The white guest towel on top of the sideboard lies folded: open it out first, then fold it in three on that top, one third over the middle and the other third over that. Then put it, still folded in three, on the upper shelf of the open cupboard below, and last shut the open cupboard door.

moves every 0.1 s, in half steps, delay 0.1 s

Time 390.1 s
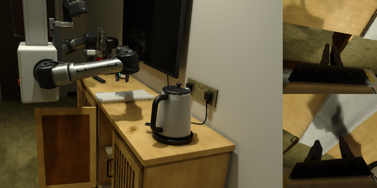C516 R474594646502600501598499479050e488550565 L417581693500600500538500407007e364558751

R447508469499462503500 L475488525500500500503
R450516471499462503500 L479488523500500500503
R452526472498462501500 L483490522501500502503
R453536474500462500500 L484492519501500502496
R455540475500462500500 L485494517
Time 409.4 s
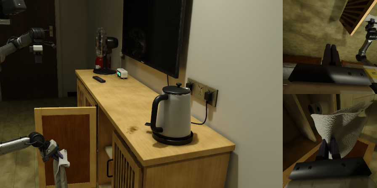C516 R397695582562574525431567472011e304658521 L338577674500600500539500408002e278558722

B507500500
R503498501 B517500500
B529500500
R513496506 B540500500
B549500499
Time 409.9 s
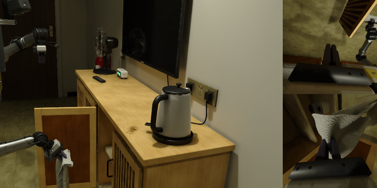C516 R404695585562574525431567472011e310658523 L345577677499600500539500408002e284558725

B556500499
B561499500
B566499500
B569500499
B570500499
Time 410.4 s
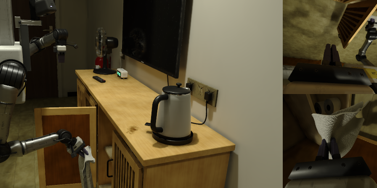C516 R434695597562574525431567472011e337658535 L374577689500600500539500408002e312558736

B569500500
B566500500
B561499500
B554499499
B546500499
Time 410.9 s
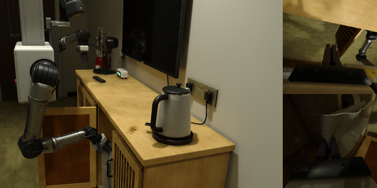C516 R467695610562574525431567472011e370658548 L407577702500600500538500408002e345558750

B537500500
B527500500
B517500500
hold
hold
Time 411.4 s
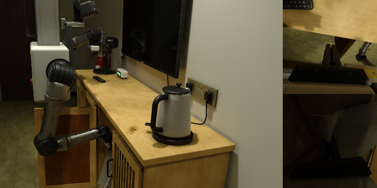C516 R481695616562574525431567472011e386658555 L422577708500600500538500408002e362558757

hold
hold
hold
hold
hold
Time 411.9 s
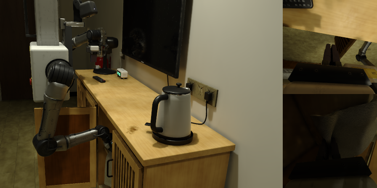C516 R480695616562574525431567472011e386658555 L421577708500600500538500408002e361558757

hold
hold
hold
R521500509
R542502518
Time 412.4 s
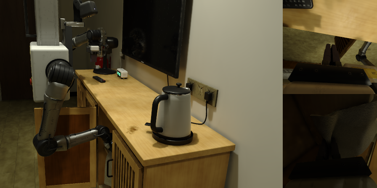C516 R480695616562574525431567472011e386658555 L421577708500600500538500408002e362558757

R565504528
R581506535e579512535
R588506538501500502500e588508536
R588508538e589502540
R586510537499500503500e585498541
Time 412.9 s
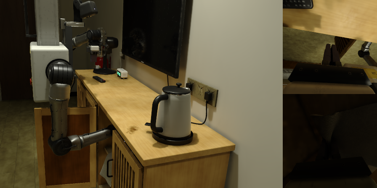C516 R499697624561575525430566472011e403661563 L421577708500600500538500408002e362558757

R583514536e585494541
R575514532499500503500
R568514529500500504500
R557514525498500505500
R549516519498500505500
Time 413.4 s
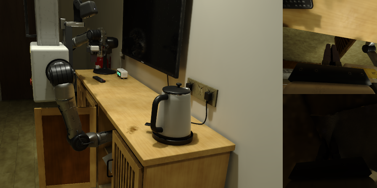C516 R519701632559577524429564471011e424659573 L421577708500600500538500408002e362558757

R542518518499502507500
R538520515497502508500
R531520513497500508500
R523518510499500507500
R512510504
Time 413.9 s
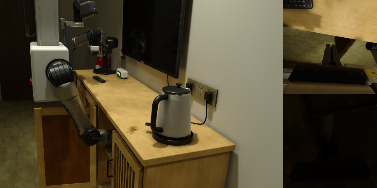C516 R530706636554581522425559469011e438654580 L421577708500600500538500408002e362558757

R503502501499500503536
hold
hold
R500500500
hold
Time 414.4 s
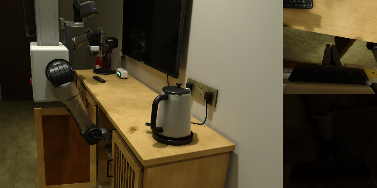C516 R530706637553582522425558469021e440653581 L421577708500600500538500408002e362558757

hold
hold
hold
hold
hold
